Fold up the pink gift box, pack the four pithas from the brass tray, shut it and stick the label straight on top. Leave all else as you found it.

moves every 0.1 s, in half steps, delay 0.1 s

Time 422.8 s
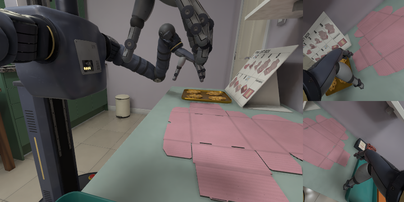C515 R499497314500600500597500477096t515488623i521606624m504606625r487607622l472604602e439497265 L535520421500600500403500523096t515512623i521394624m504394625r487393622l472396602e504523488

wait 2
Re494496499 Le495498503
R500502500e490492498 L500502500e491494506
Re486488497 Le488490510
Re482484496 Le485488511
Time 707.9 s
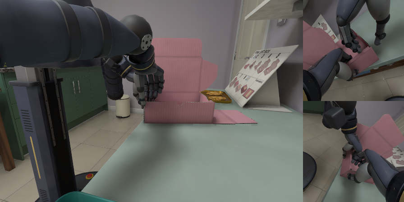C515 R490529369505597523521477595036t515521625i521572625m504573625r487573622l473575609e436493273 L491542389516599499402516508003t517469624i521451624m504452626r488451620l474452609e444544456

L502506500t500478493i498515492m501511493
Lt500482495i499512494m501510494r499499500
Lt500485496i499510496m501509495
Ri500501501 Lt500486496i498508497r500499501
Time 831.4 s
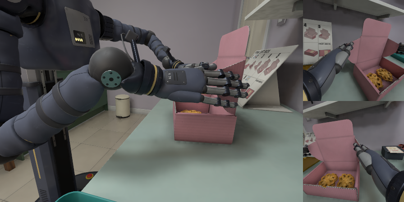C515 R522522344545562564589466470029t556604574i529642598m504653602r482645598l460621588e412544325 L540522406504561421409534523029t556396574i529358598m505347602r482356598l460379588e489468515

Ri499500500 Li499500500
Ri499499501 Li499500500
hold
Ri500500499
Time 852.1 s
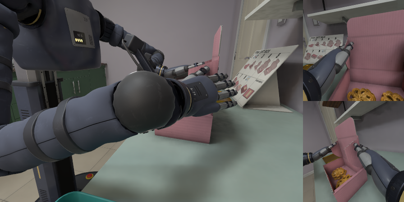C515 R518523343506551586591462516030t554604574i527645596m504653602r482645598l460624585e420537306 L535523386555561443419555480030t556396574i525356596m505347602r482356598l461382591e501498487

R497506505489502494500t499500500i501500499 L492510498504502503500i503501501
R495506505489500496500t500500499i501501497 L490512500505502503500i503501500
R493508503489500496500t499500500i502502496 L488514500505502503500
R491508502489498496500t501500500i502502496 L488516500505502503500i504501499
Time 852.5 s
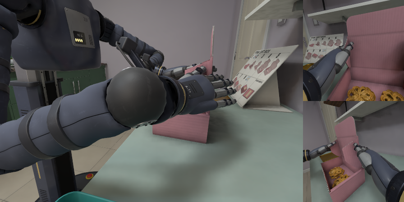C515 R517524343511556582589459516028t555604574i526641600m504653602r482645598l460624585e418537306 L534525386555563445419555481030t556396574i525357598m505347602r482356598l460380589e501499487

R491508502489498496500t502499501i502502496 L485516501505502503500i504501499
R491508502489500496500t501499501i501502496 L485514501505502503500i504501499
R492510500489500494500t497500501i501502495 L487514501505500503500i503500497
R492510500489500494500t497500501i501502495 L487514501505500503500i503499496
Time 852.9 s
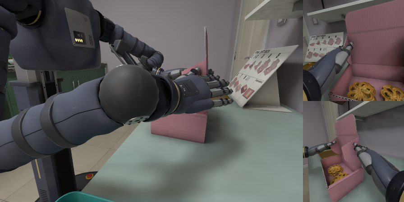C515 R516525342514561578588456519029t557604574i527642599m504653602r482645598l460624585e416537306 L531527387554565446417554482029t556396574i527357598m505347602r482356598l460380588e500500487

R492508500489500496500t499500501i501501495 L487512501505500503500i503498496
R492506500487500495500i501502495 L489512504i501500497
R492506500489500494500i500501498 L489510504504500503500i500500498
R492504498493500494500t499500500i500500501 L493510503i499501500e505496497
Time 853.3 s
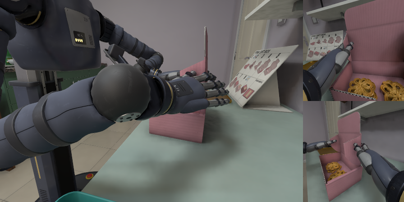C515 R514527342517567573586454522030t555604574i528644593m504653602r482645598l460624585e413537305 L529530388552567448416552484030t556396574i529355594m505347602r482356598l460380588e500501487

R494502499495500497500t497501500 L496508501504500501500
R496502499494500499500t497501500i500499503 L498504502
Rt497501500 Li499500501
Rt497501500i500498504 Li499500502
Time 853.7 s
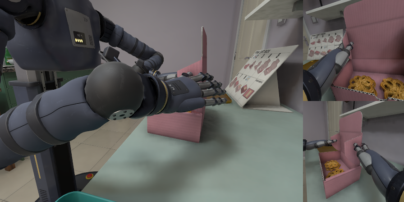C515 R513528342519569569585453524030t554604574i527646592m504653602r482645598l460624585e411537305 L527532388552569449416552485030t556396574i528356593m505347602r482356598l460379588e500501486

R500502502500500500500t496501500
Rt496501500i500497504
Rt496501500i501498502 Li500501502
Ri501498502 Ll500498497
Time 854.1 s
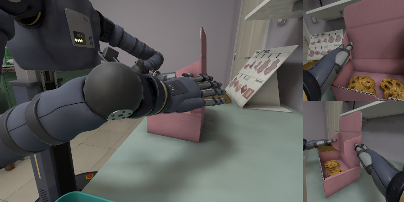C515 R513528341519569570585452524029t551605574i526645594m504653602r482645598l460624585e411537305 L527531388552569449416552485030t556396574i527356595m505347602r482356598l460379588e500501486

R501502504i501498503 Li500501502
R503502505i501499501 L498500498i500501502
R505502507i501499502 Li499501502
R506502509i501497504 L499500496i500501502
R508500512 L499502496
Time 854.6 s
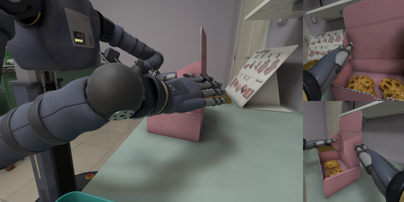C515 R513528342520569570585452524029t550605574i526645595m504653602r482645598l460624585e411538306 L527531388552569449416552484030t556396574i525356596m505347602r482356598l461379588e500501486

R510500512 L497502495i502500501
R508500512i502497503 L497502493i503502503
R506500511
R504500509 L497502495i505503504
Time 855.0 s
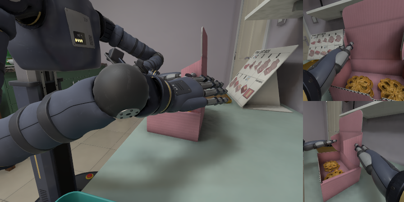C515 R515528344520569570585452523028t550605574i526642598m504653602r482645598l460624585e413538306 L527531387552569449416552484031t556396574i523354595m505347602r482356598l461379588e500501485

R505500507i503499502 Li505503503
R505500507i503500501 L497500495
Li506504505
Rt498501500i503499501 Li507505505
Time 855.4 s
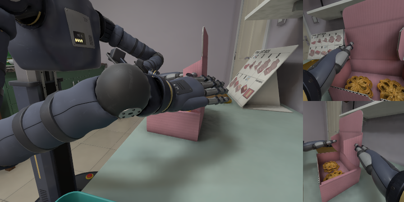C515 R515528344520568570585452523029t550605575i526644597m504653602r482645598l460624585e413538307 L527531387552569449416552483031t556396574i523355595m505347602r482356598l461379588e500502485

Li507504503
Li508504504
Ri503499501 Li509504502
Rt499500500 Li509505504
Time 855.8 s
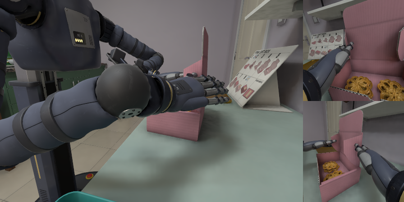C515 R515528344520568570585452523028t550605574i526644597m504653602r482645598l460624585e413538307 L527531388553568449416552483030t556396574i523356596m505347602r482356598l461379588e500502485

R499502506494498499500 L495504495i510503501
R499502504492498498500i503498501 L495502497i510505503
R497504504491498496500t498501500 L492504498i510505504
R497504505491498494500i502498501 L490504498505504497500
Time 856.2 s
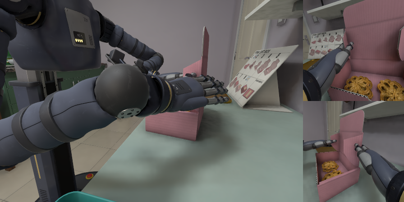C515 R515528344521569569584451524028t551605574i527643597m504653602r482645598l460624585e413538307 L527532388552569449416551482030t556396574i526355594m505347602r482356598l461379588e500502485

R495506505491500494500i502498502 L490506498i509505506
R495506505489500494500t499499501 L490506498505504497500i509506506
R495506505487500493500t501499501 L490506498505504497500i508507507
R495508503487500493500t500499502 L490506498505504497500i508507507
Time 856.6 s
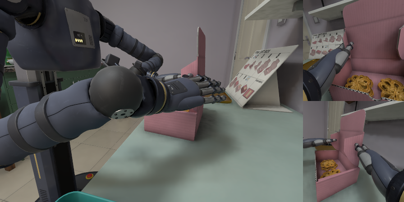C515 R514529344526571565581447525027t551606573i527642598m504653602r482645598l460624585e411539307 L525533388553568450417553483031t556396574i527355593m505347602r482356598l461379588e499503485

R495508505487498493500t500499502 L488508500505504497500i508507508
R495510505487498493500i501499502 L488508500505504497500
R495510505487500493500t498499501 L488510500507504497500i507508509
R495510503485500493500 L490510498507504497500
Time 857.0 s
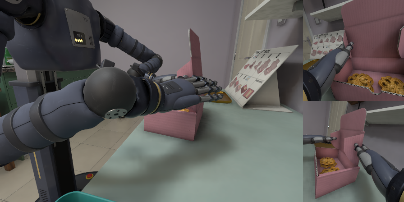C515 R513530344531573560578444528028t553605574i527643597m504653602r482645598l460624585e408539308 L524534389555567450418554483031t556396574i528354593m505347602r482356598l461379588e499504486

R493512503485500493500t498500501i501499502 L490510498507504497500i506508508l500501500
R495512503487500493500t500500501i502499502 L490512498507504497500i506508509
R495512503487500493500t501499501 L490510498l500501500
R495512505489500496500t499500501i503498502 L491510496504504499500i505509509l499496495
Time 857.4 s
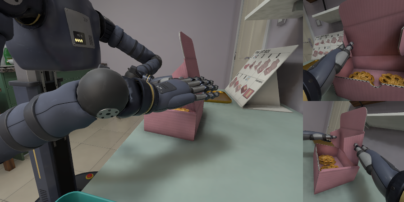C515 R512531343537575555574441531030t553604575i526646595m504653602r482645598l460624585e405539308 L522535391557567452419557483031t556396574i528354593m505347602r482356598l461382591e498505486

R497512505491500496500t498500501i503497503 L493508496i505510510
R499510506490500498500t499500501i503497504 L495508495i505510510
Rt498501500i503497504 Li505510510
Ri503498502 L499506494506504501500
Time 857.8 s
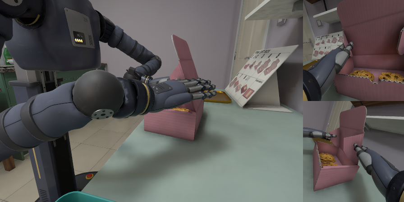C515 R512532343540576551573439532030t554604575i526644596m504653602r482645598l460624585e403539309 L521536391557566451420557483030t556396574i527356595m505347602r482356598l461380589e497506486

Rt497501500
Rt496501500i503497502 Li506510510
Ri503498501 L497506495
R501506504494500499500
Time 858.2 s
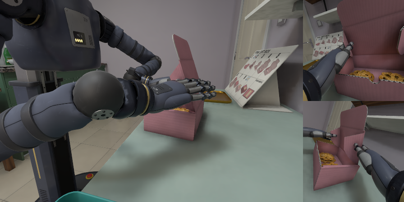C515 R512533343540576551573440533028t553605574i526643597m504653602r482645598l460624585e403539309 L521536391558566452420558483029t556396574i527357598m505347602r482356598l461380588e497506485

R499506504491500496500t496501501i504497502 L495506497506504501500
R495508503487500493500 L490508500
R496510501483502492500i504498502 L487510501506504501500i506506506
R496510501482502490500t498500500 L487508501508504502500
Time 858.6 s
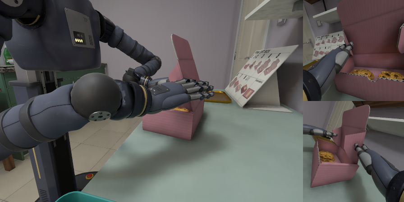C515 R511534343544576547570438535027t552605574i527641598m504653602r482645598l460624585e401539310 L520537391557567453420557484028t556396574i527359600m505347602r482356598l461379588e497506486

R493510503482502490500t499500500i503500501 L488508500507504504500i505505505
R494512501482502490500t498500500 L487508501507502506500i505506505
R496512501482502490500t499500501i503499502 L487508503507502506500i505504503
R496514501482504490500 L489506502507502506500i505503502
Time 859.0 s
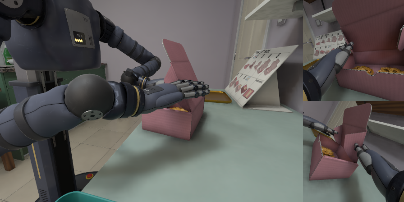C515 R510535342551577538566436540029t553605574i527644595m504653602r482645598l460624585e397539310 L518538392555570455418556486028t556396574i527361602m505347602r482356598l461379588e497507486

R496514501482504490500e483504515 L489506502507502506500i505503502
R496514501483504492500i503498503 L489506502507502506500i504502502
R498512500483502492500t497500501 L489506502505502505500i505500500
R498512500483502492500i503497504 L490504500503502505500i504499499
